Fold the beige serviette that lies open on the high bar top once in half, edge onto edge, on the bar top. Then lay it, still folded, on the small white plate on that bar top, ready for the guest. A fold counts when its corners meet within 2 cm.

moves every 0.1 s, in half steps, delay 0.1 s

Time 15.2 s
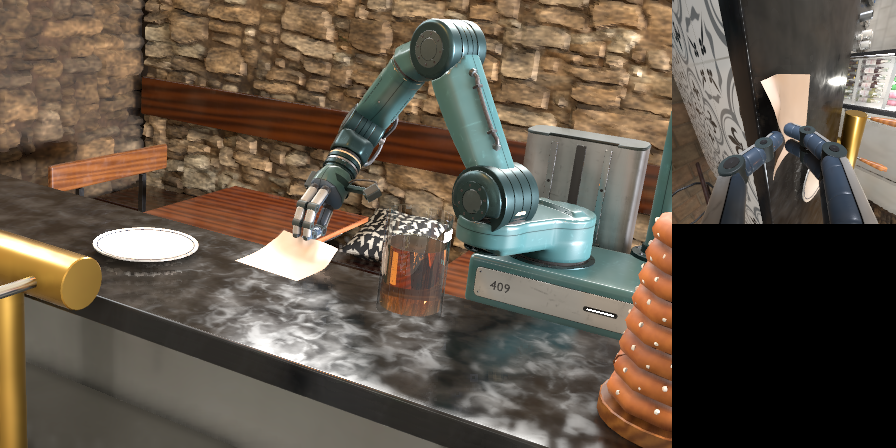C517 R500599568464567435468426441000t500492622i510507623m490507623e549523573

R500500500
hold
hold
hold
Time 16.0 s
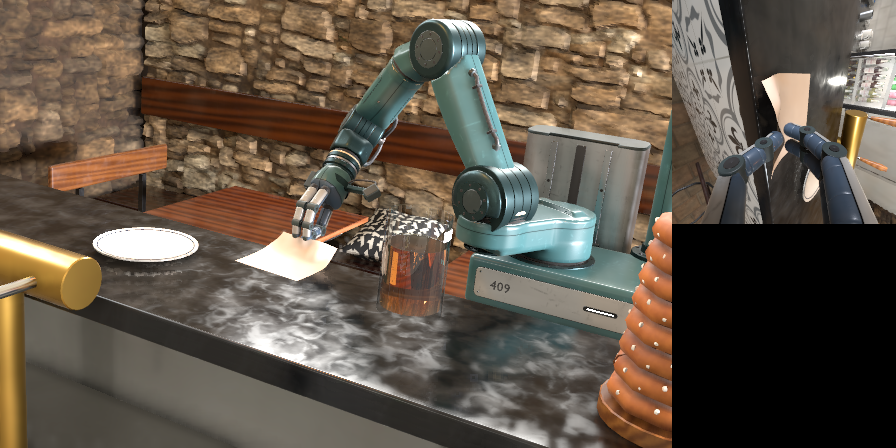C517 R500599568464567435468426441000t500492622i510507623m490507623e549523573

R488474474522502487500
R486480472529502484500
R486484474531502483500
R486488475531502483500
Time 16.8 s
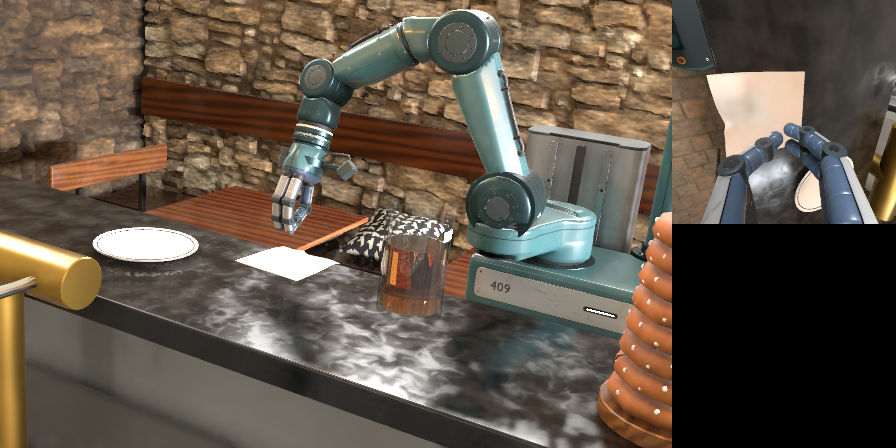C517 R493593557484594471452467419000t500492622i510507623m490507623e552518554

R487506478531502483500
R487508480531504483500
R489510482531504483500
R489512482531502483500
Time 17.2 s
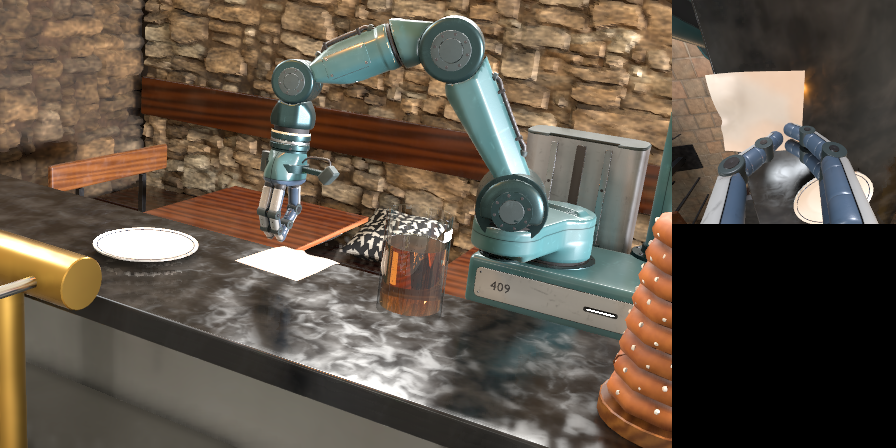C517 R490595552497600495448494415000t500492622i510507623m490507623e547520548

R489516482531502481500
R490520484531504481500
R492518487531504483500
R494514489529502482500
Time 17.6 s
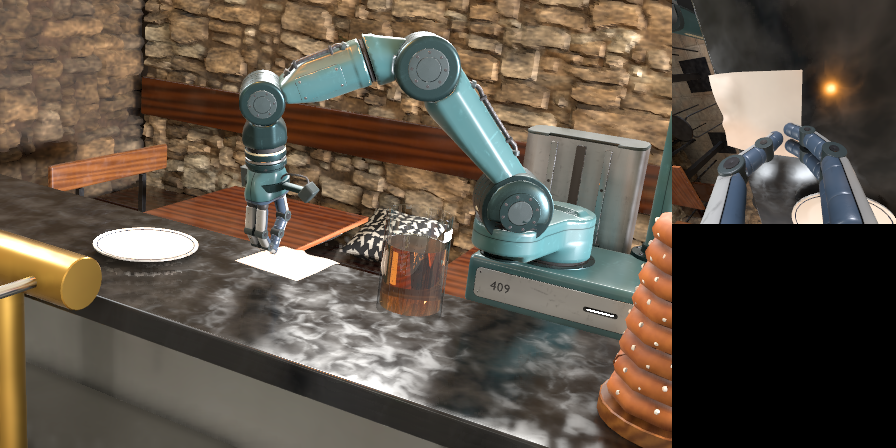C517 R488599549512597519448523418000t500492622i510507623m490507623e538527542

R495512491529502480500
R497510493529502482500
R499504496518502491500
R502500500
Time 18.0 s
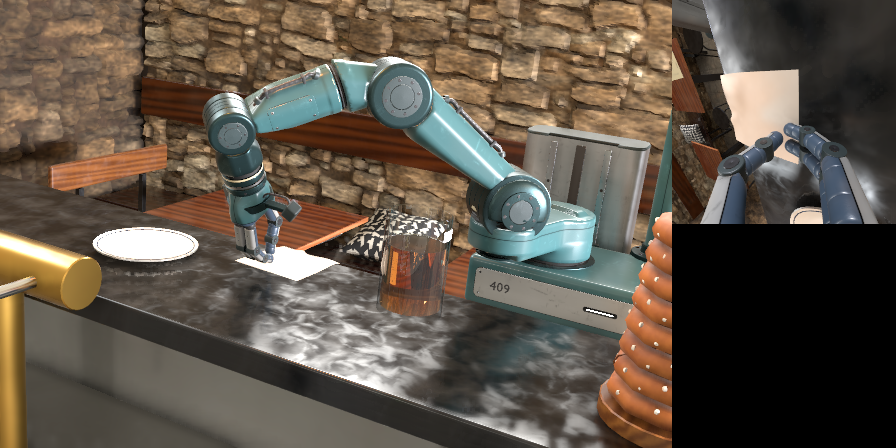C517 R486601547525589539451546426000t500492622i510507623m490507623e528536536

hold
hold
hold
hold
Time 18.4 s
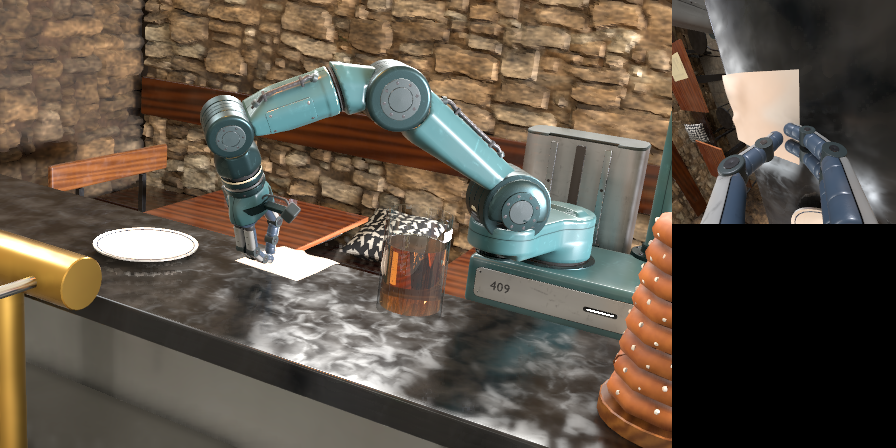C517 R487601547525588539451547427000t500492622i510507623m490507623e527537536

R507494507496500501500t500492500i500509500m500509500
R513488518493500503500t500483500i500517500m500517500
R522486530489498504500t500480500i500521500m500521500
R529488537487498508500
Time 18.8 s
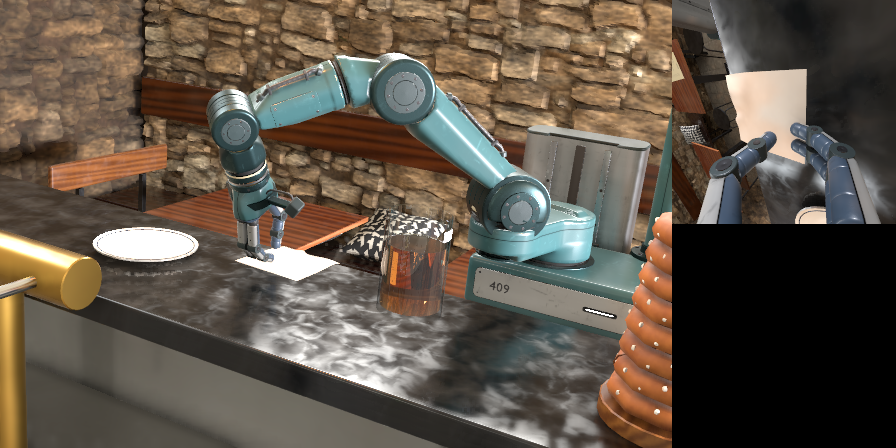C517 R488600550524590536450544425020t500482622i510516623m490517623e529534537

R532490539486500510500
R532494539487500508500
R530498539487500508500
R530500539487500508500
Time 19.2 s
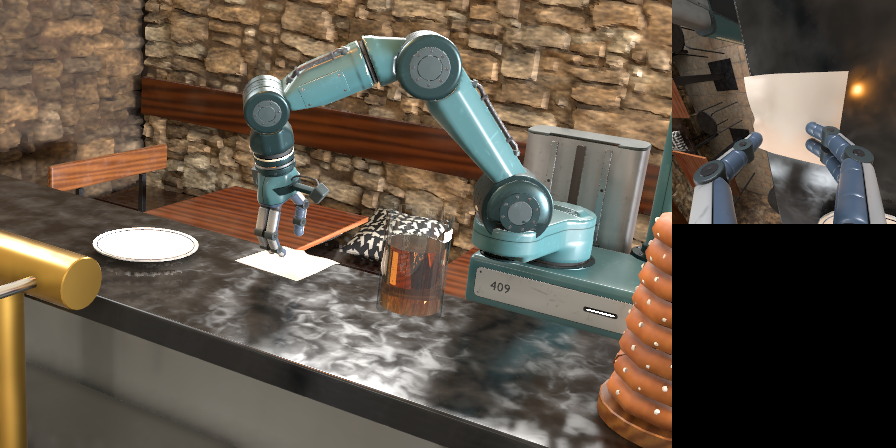C517 R494598558518595526448532421043t500471622i510528623m490529623e538526542

R527504535489500506500
R522506530491500505500
R515508521493500503500
R510508512495500503500
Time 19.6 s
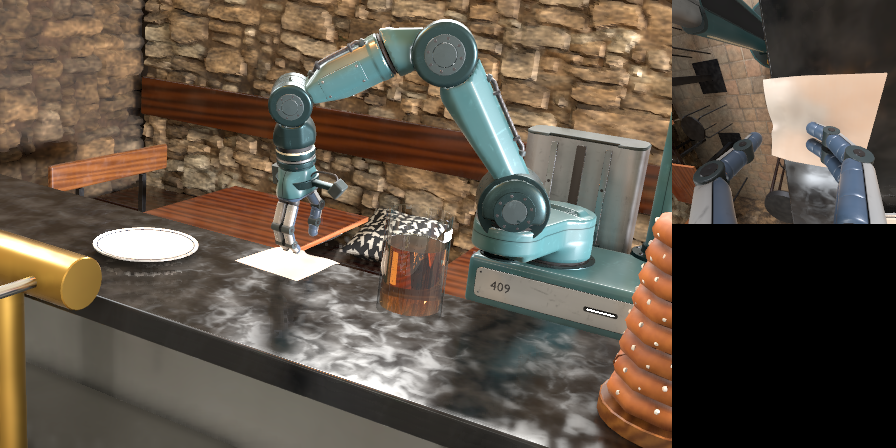C517 R499600564513597519447523418044t500471622i510529623m490529623e545522547

hold
R502500502
hold
hold
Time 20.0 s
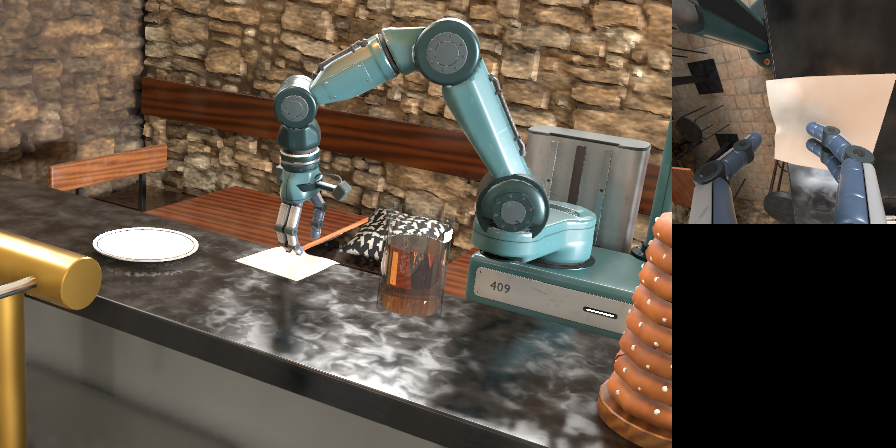C517 R500601565512598517447521418044t500471622i510529623m490529623e546521548

R504506503
R503514505
R503512505
R502508502
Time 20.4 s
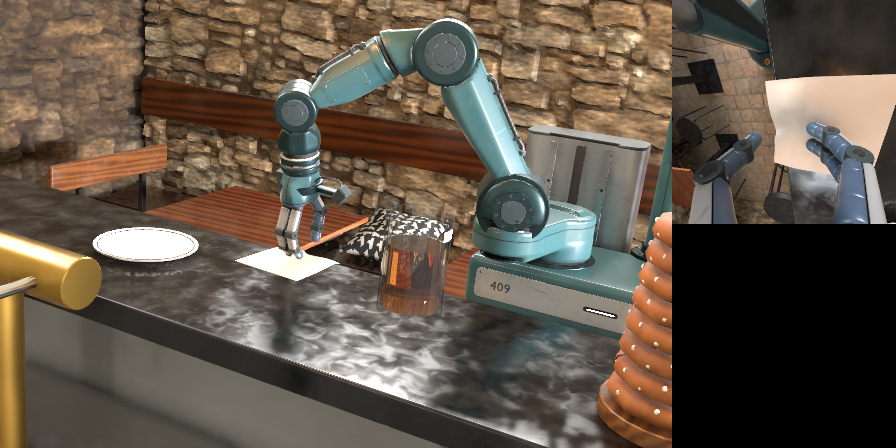C517 R500603566512598517447521418044t500471622i510529623m490529623e545522548

R502506502
hold
R503502505
R505502509
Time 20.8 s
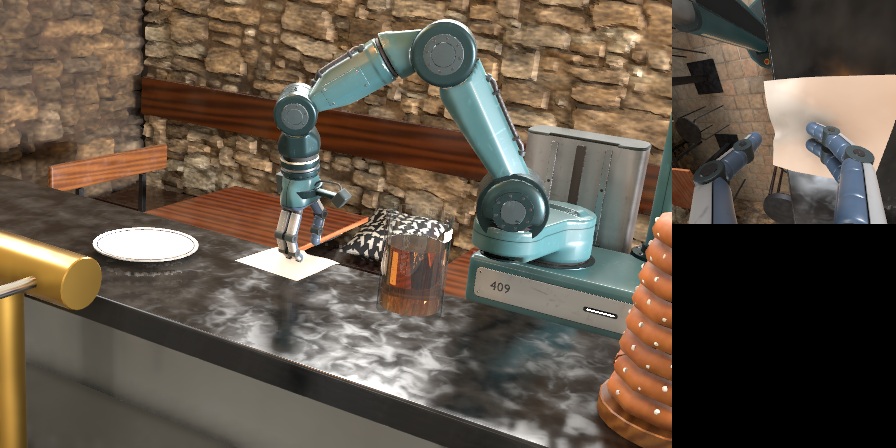C517 R500604566512598517447521418044t500471622i510528623m490529623e545522548

R508502511
R510502514
R508500511i500501501
R507500509m500500501
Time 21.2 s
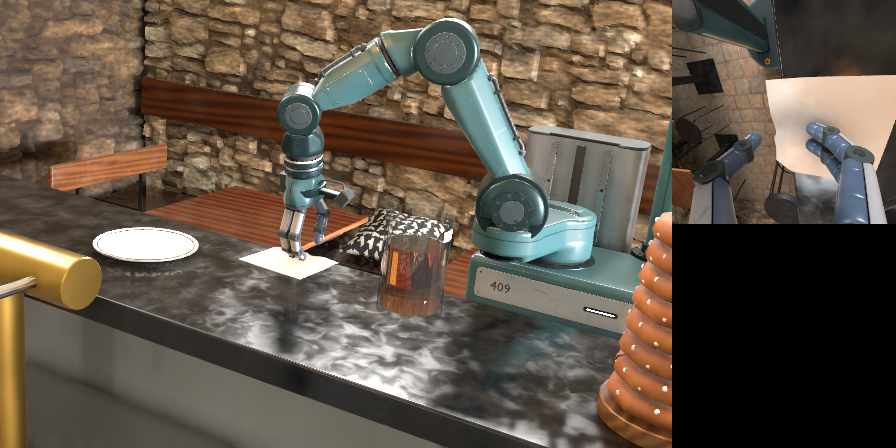C517 R502604568511598517447521418044t500471622i510528623m490529623e546521549

R505498507498500502500
R503496507493500505500
R505494509482500511500
R509494509473498516500i500499500
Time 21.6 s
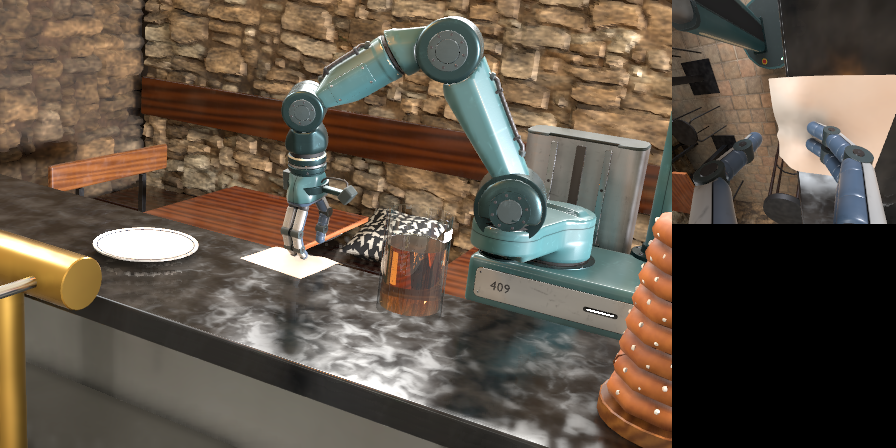C517 R502603569509599513446515417044t500471622i510529624m490529624e547521550

R510498514471500520500
R510504514468500521500
R508508511466500521500
R507510509469500519500
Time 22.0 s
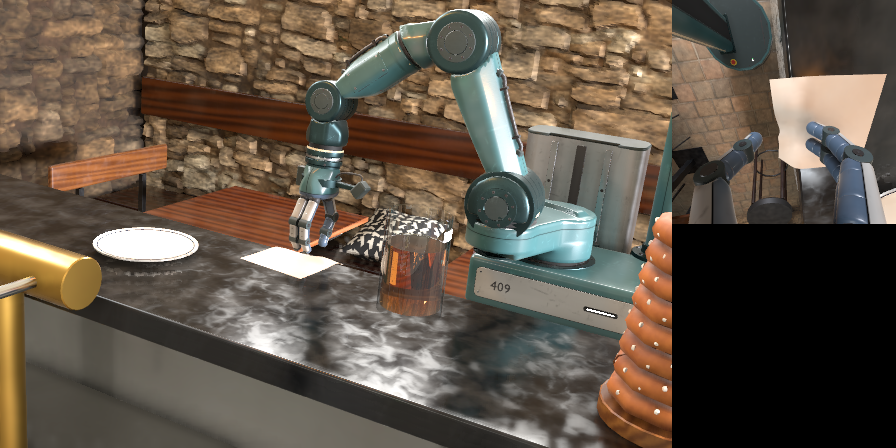C517 R504604571491599486446484417044t500471622i510529624m490529624e552518556

R505510509469500519500
R505510507466500521500
R505510507468498521500
R505510505468498521500
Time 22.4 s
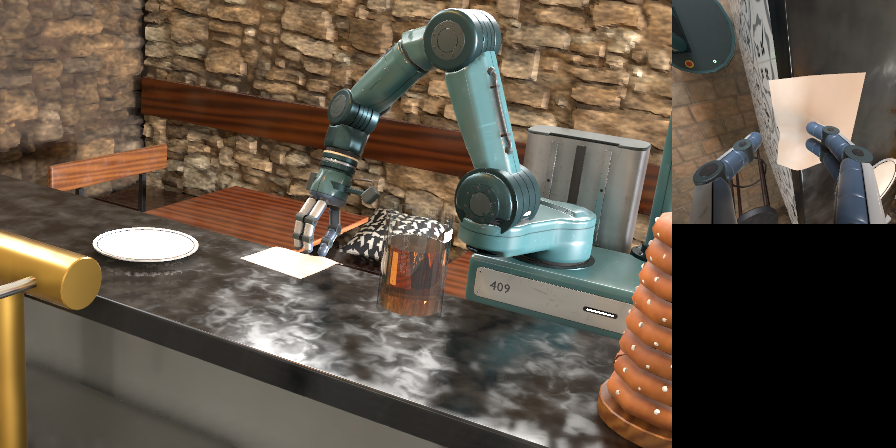C517 R504606572478591466450459424044t500471622i510529624m490529624e552518562

R504510503468500521500
R502510500469500519500e487524547
R499512496469500519500
R496512489471500518500
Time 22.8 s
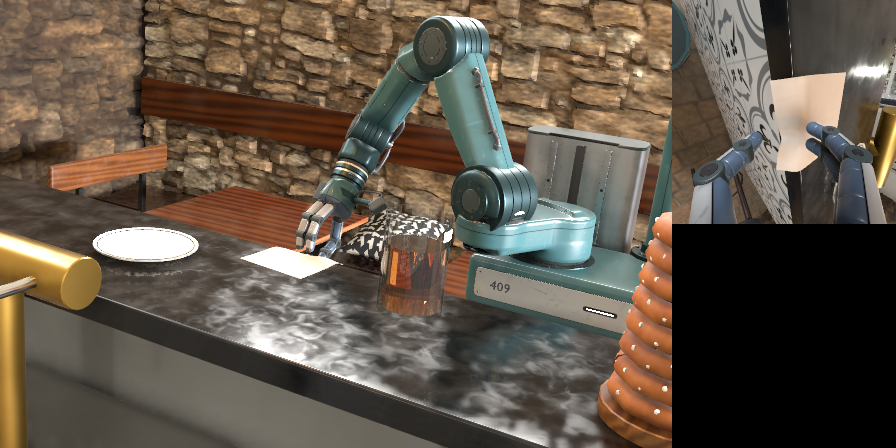C517 R504608572463574443460432438044t500471622i510529624m490529624e549523574

R492506485482500511500
R490500484
R493500483
R496500485
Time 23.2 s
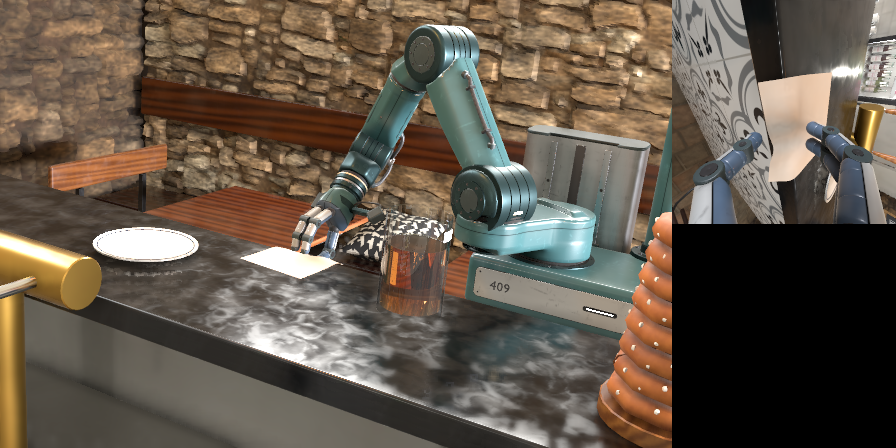C517 R502609569460567437463426444044t500471622i510529624m490529624e547525577

hold
R500498498
hold
hold
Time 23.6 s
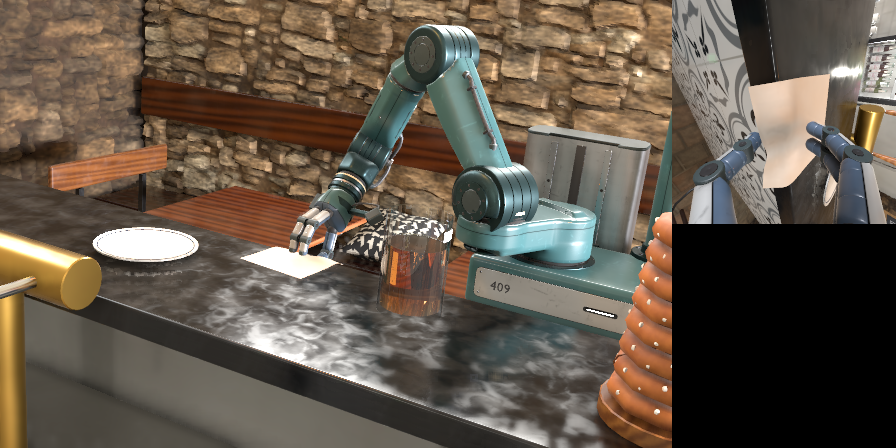C517 R501609567460567438463426444044t500471622i510529624m490529624e547525576

R502498502t500504500i500495500m500495500
R504496503t500512500i500487500m500487500
R504496503t500512500
R503496505t500509500
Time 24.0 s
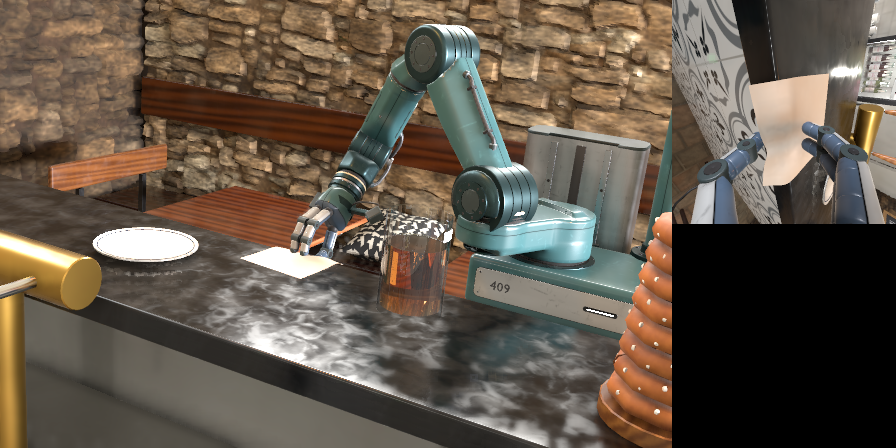C517 R502608568460567438463426444030t500477622i510522624m490522624e547525576

R503494505t500508498i500493498m500493498
R506492503t500503500i500496500m500496500
R504492503t500507498i500493498m500493498
R504492503t500514494i500488496m500488496
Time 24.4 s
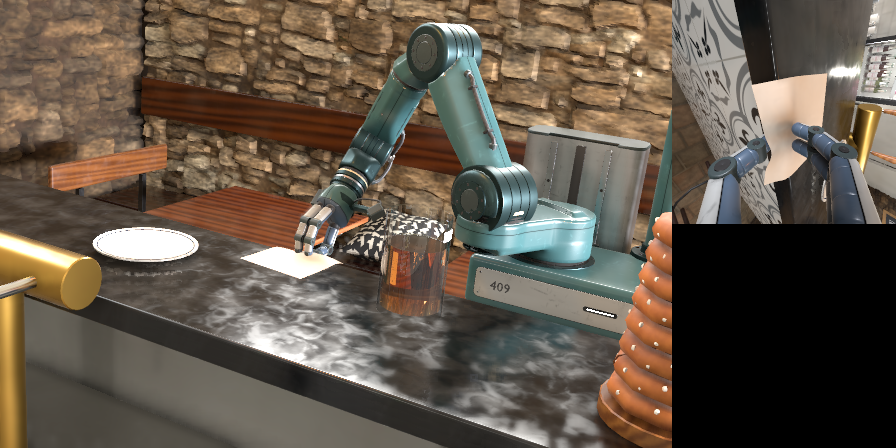C517 R502607569460567438463426444014t500485622i510514623m490514623e548524576

R502492500t500500501i500500501m500501500
R502494500i500504501m500504501
R502496500i500506502
hold
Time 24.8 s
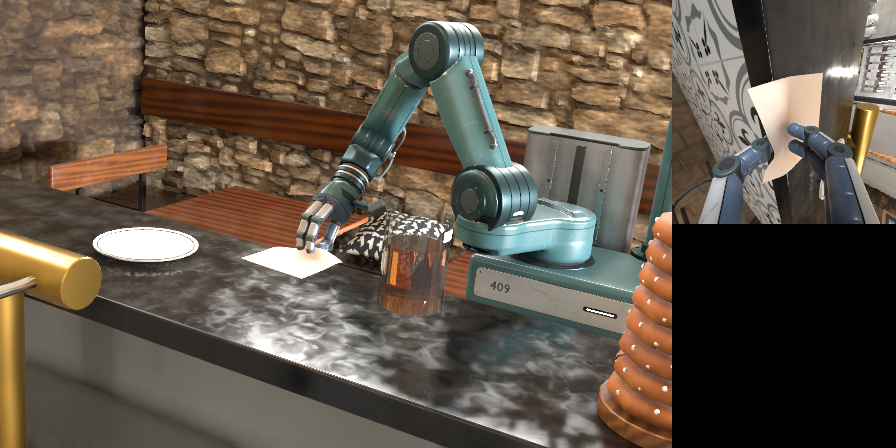C517 R502606569460567438463426444009t500488622i510511623m490512622e549524575

R500498500
Rt500499500
hold
hold
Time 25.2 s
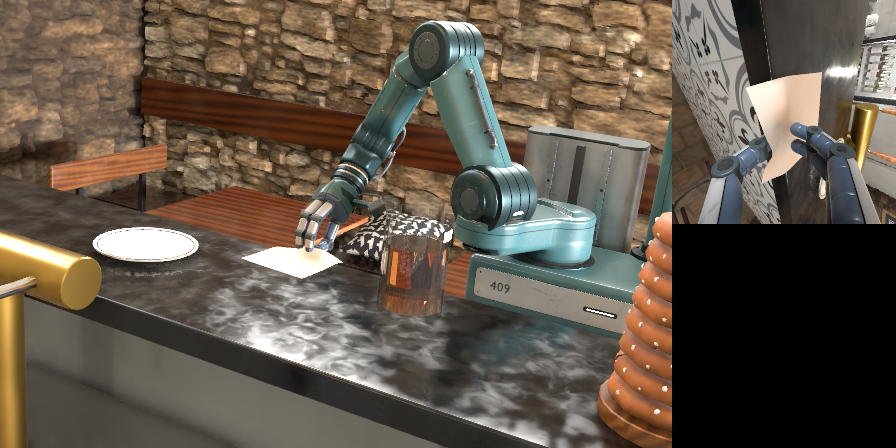C517 R502605569460567438463426444013t500486623i510513623m490513623e549524575

Rt500506499i500494500m500494500
Rt500506500
hold
Rm500497500
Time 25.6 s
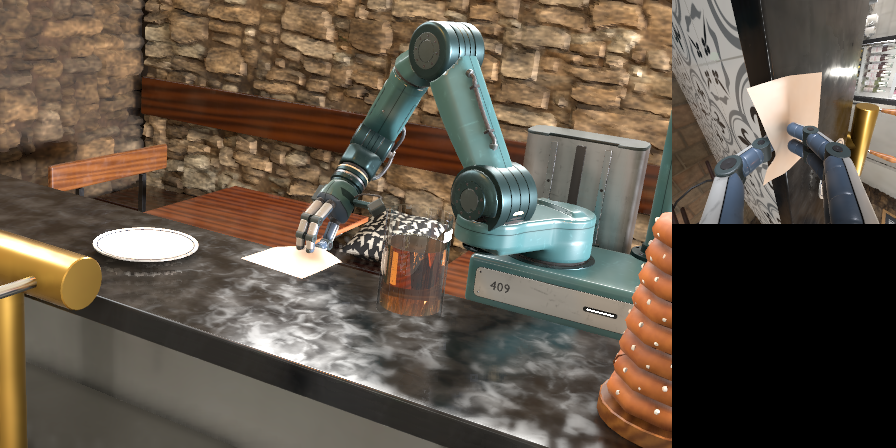C517 R502605569460567438463426444004t500491622i510509623m490509623e549524575

hold
Rt500501500
hold
hold
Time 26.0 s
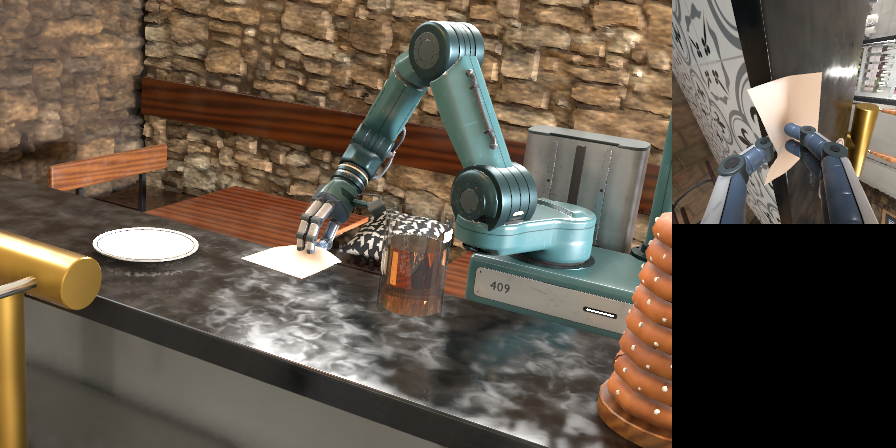C517 R502605569460567438463426444001t500492622i510507623m490507623e549524575

hold
R502494498
R502488498
R501484496
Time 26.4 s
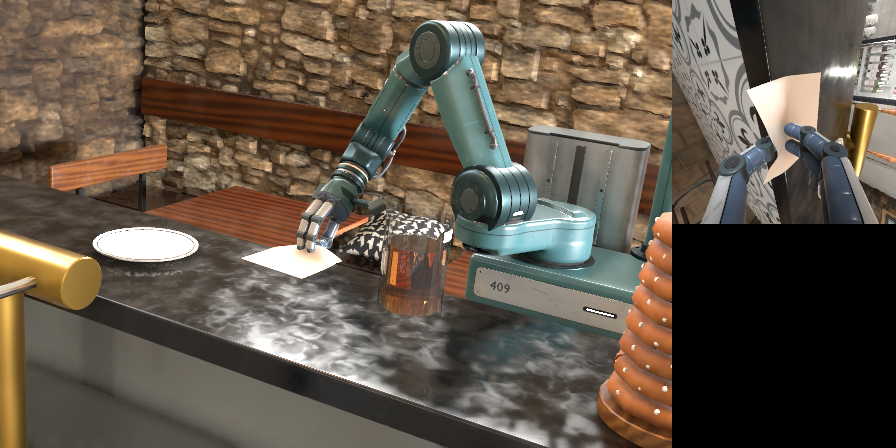C517 R502604569460567438463426444000t500492622i510507623m490507623e549523574

R499480494
R497478491
R495480491
R497488493
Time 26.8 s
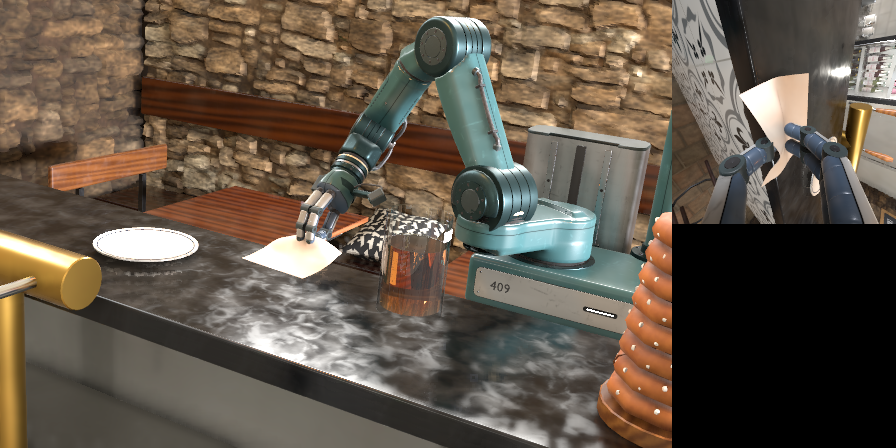C517 R502600568460567438463426444000t500492622i510507623m490507623e550522572

hold
hold
hold
hold
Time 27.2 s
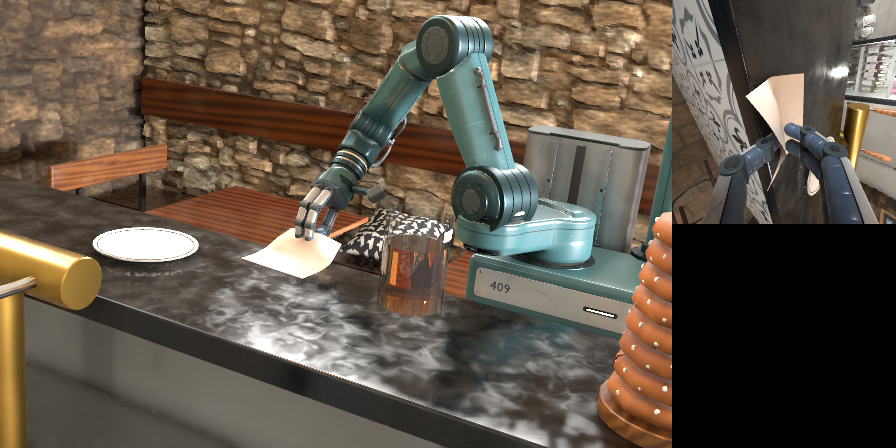C517 R501599567460567438463426444000t500492622i510507623m490507623e551521571

R497492493507500497500
R494486487513500492500
R493484483522502487500
R491484482527502482500
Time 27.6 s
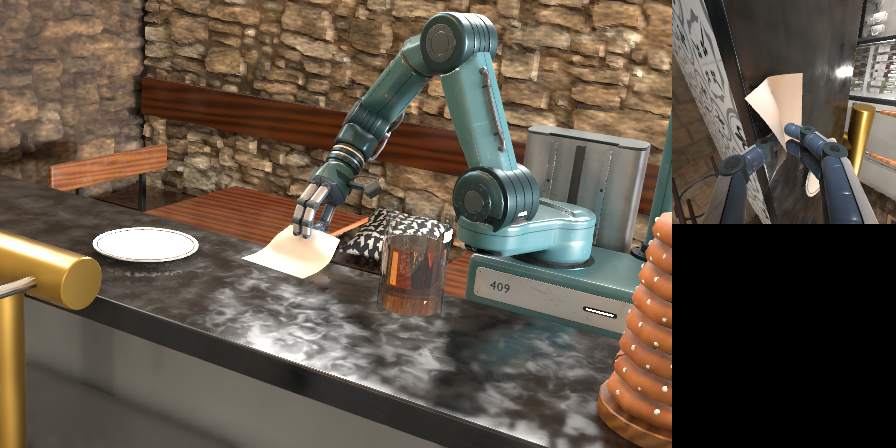C517 R500598566463573443460432439000t500492622i510507623m490507623e552520568

R489488482529500480500
R487492480529500480500
R487494482529502480500
R489496482531502481500
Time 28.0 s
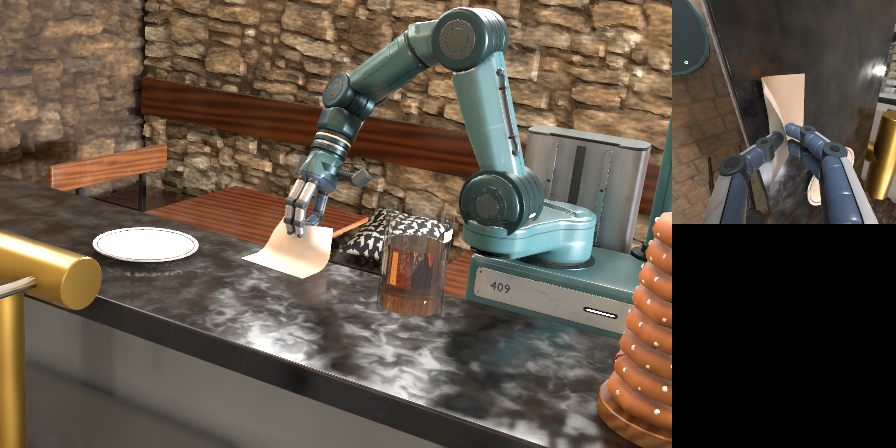C517 R497596562475589461451454426000t500492622i510507623m490507623e554517558

R489500482531502481500
R489502482529502480500
R489504482529502480500
R490506486529502480500
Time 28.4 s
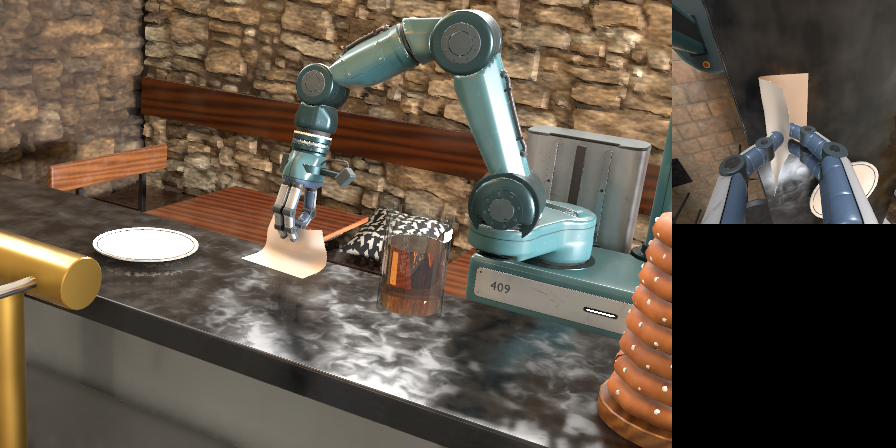C517 R495596558489598483445480419000t500492622i510507623m490507623e552518552

R492508487529502480500
R492508489529502480500
R492510489529502480500
R494512489531502481500
